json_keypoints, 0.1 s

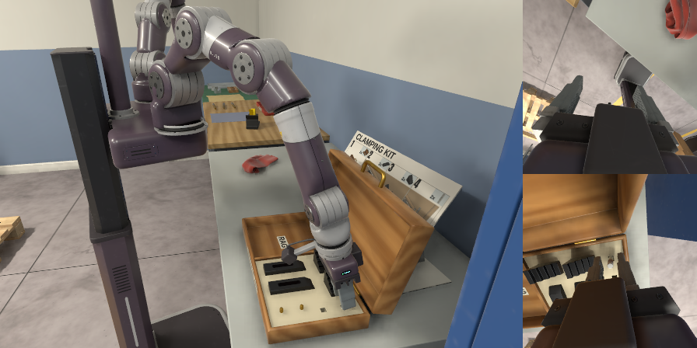R 266 -596 64, 23 -6 -97, -27 -96 0, 28. L 243 411 254, 0 1 -100, 18 -98 -1, 94. Base. Camera -110 -999 572, 39 83 -40, 90 -44 -1
{"right": {"points": [238.0, -588.9, 180.5, 272.5, -573.1, 64.1, 259.2, -619.7, 63.9]}, "left": {"points": [242.8, 410.4, 373.9, 253.6, 355.2, 253.6, 233.2, 467.3, 254.3]}, "base": [0.0, 0.0, 0.000]}

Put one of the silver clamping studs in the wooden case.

{"right": {"points": [237.3, -588.4, 184.3, 272.4, -571.0, 67.9, 258.0, -621.5, 67.8]}, "left": {"points": [243.1, 410.2, 373.9, 253.9, 354.9, 253.6, 233.5, 467.1, 254.2]}, "base": [-0.1, -0.2, 0.000]}
